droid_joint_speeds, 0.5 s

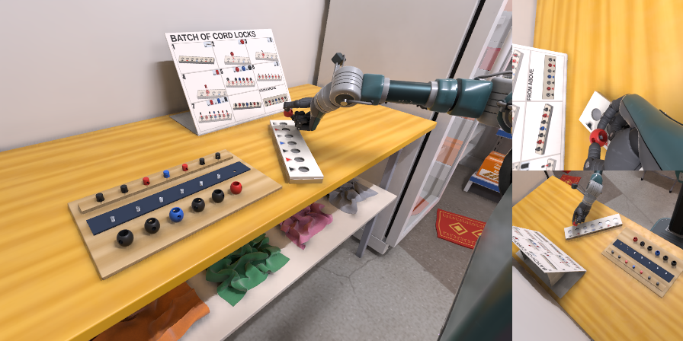R joints 59 78 -63 107 -134 54 -7, 619 -387 72, 89 33 -31, 2 -72 -69, 10, tips 18 29 107, 18 64 108, 6 44 65, -10 42 57, -22 41 53. Torso joints 529. Base. Camera 138 249 367, 57 -62 -53, -71 -70 4

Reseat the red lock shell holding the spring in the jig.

[0.04, -0.02, 0.09, -0.14, 0.55, 0.06, 0.01, 1.00, 0.000, 0.000, 0.000, 0.000, 0.000, 0.000, 0.000, 0.000, 0.000, 0.000, 0.000, 0.000, 0.000, 0.000, 0.000, 0.000, 0.000, 0.000, 0.000]
